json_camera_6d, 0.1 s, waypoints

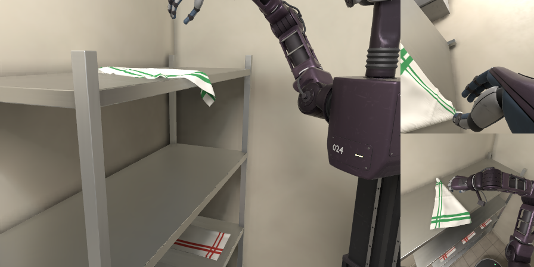R -56 -327 899, -48 75 46, -82 -20 -54, 28, tips 13 19 105, 17 59 105, 4 60 105, -11 60 102, -23 62 92. Camera 1552, 1 -97 -23
{"arm": {"position": [-0.056, -0.327, 0.899], "rotation": [0.313, 0.633, -0.708, -0.819, -0.197, -0.538], "gripper": 0.028, "thumb": [0.013, 0.019, 0.105], "index": [0.017, 0.059, 0.105], "middle": [0.004, 0.060, 0.105], "ring": [-0.011, 0.060, 0.102], "little": [-0.023, 0.062, 0.092]}}

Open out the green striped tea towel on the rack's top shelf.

{"arm": {"position": [-0.010, -0.337, 0.875], "rotation": [0.439, 0.651, -0.620, -0.778, -0.069, -0.624], "gripper": 0.027, "thumb": [0.013, 0.020, 0.105], "index": [0.017, 0.059, 0.105], "middle": [0.004, 0.060, 0.105], "ring": [-0.011, 0.060, 0.102], "little": [-0.024, 0.062, 0.092]}}
